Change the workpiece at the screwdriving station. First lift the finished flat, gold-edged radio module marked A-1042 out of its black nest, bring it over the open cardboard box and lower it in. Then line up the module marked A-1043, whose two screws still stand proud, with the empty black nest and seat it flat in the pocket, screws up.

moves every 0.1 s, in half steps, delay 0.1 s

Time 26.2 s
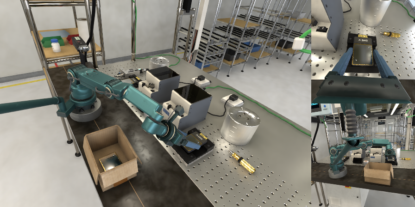C536 R548632365570563534551489415066

hold
hold
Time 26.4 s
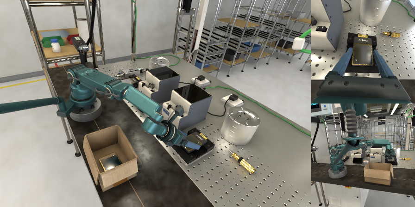C536 R548633365570563534551489415066

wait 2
R500500500
R503500500501502499500
R503502500
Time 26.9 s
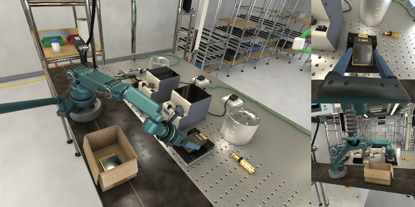C536 R548633365570563534551489415066

R501504501
R500504500
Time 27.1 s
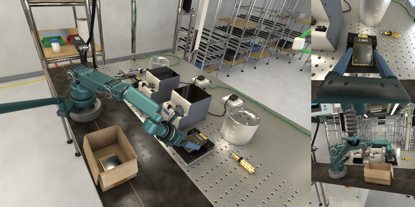C536 R549633365570563534551490414066

hold
R500504500
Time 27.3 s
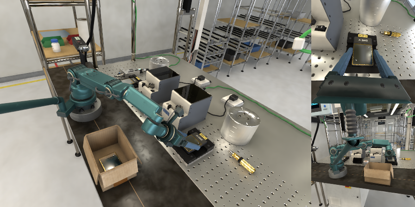C536 R549633365570563534551490414066

R500506500
R500508500501500501500
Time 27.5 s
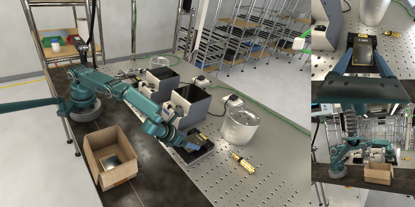C536 R549634365570563534550489414066

R500510500
R500510500
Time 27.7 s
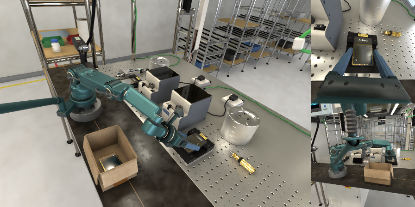C536 R549634365570563534551490414066

R499512499503500500500
R499508499503500500500
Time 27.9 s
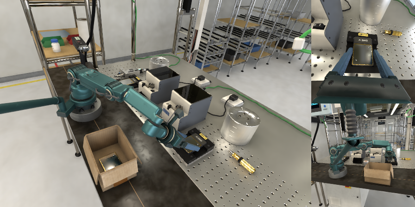C536 R549635366570563534551490414066

hold
hold
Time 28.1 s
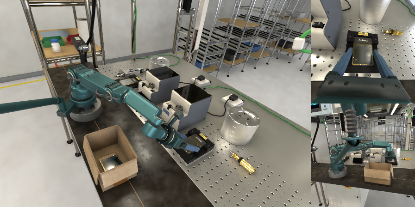C536 R548636365570562535551491414066

R500502500
hold
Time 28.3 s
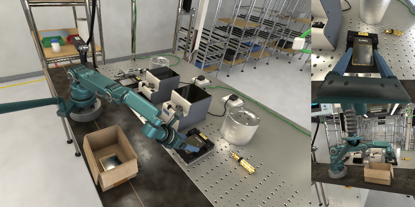C536 R548636365570562535551491414066

hold
hold
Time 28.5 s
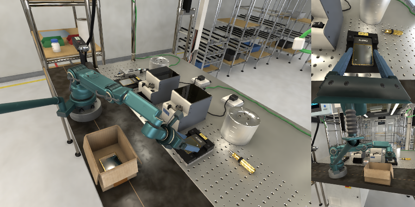C536 R548636365570562535551492414066

R500502500499500501514
R500498500
R499482499
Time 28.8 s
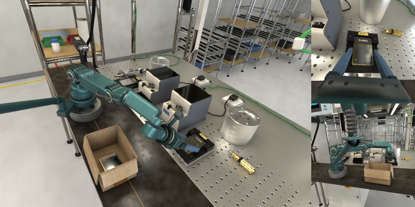C536 R548636365570563535551492414080

R496460499
R484430499
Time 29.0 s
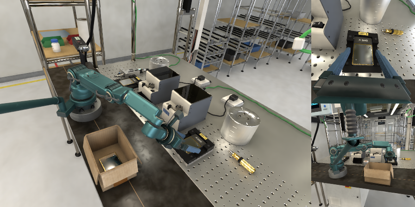C536 R548635365570563535551491414080

R470404500
R452388505
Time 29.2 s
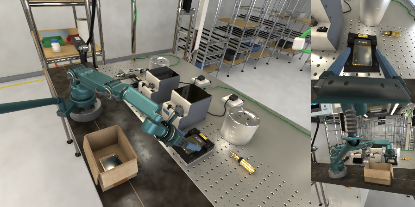C536 R547629365570563535551491414080

R437386510
R436404514
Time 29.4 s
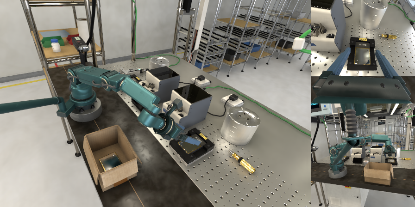C536 R543619365570563534550491414080

R444428514
R462458512
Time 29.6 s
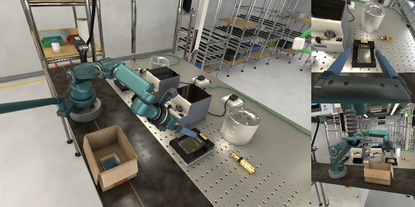C536 R538611366570563534550491414080

hold
hold
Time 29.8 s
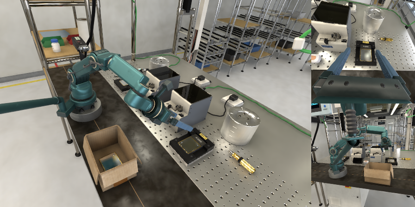C536 R535608367570563534550491414080

hold
hold
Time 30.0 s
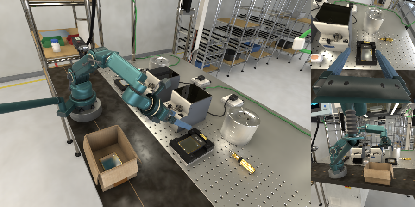C536 R534608367570563535550491414080

hold
hold
